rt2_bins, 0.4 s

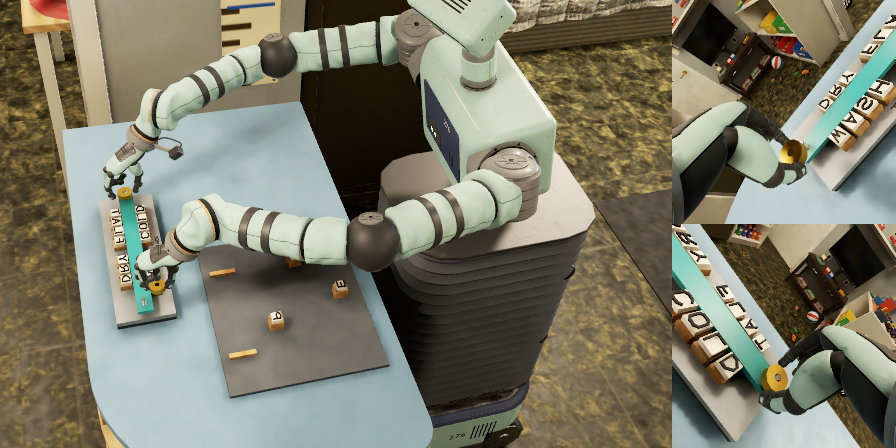R 743 -153 56, 1 0 -100, 98 22 1, 22, tips 13 15 104, 13 63 105, 6 36 63. L 714 143 96, -1 0 -100, -99 13 1, 14, tips 13 -21 104, 12 -58 105, 5 -38 53. Base. Camera 764 1157 1308, -25 -65 -72, -96 28 8

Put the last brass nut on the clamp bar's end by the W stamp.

0 128 128 128 128 128 128 185 128 128 128 128 128 128 128 128 128 146 122 119 127 128 140 255 128 128 128 128 128 128 128 128 128 128 128 128
